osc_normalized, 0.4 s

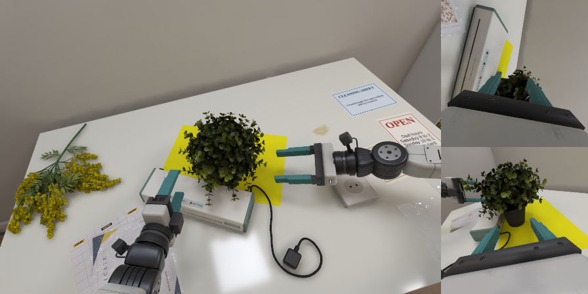R 691 89 96, 41 87 -26, 91 -42 0, 80. L 682 386 152, 90 -31 -31, 30 -10 95, 66. Camera 343 293 678, 63 -7 -77, -24 -96 -10

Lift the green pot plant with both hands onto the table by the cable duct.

[0.115, 0.258, -0.101, 0.000, 0.000, 0.000, -0.45, 0.112, -0.053, -0.036, 0.000, 0.000, 0.000, -0.20]
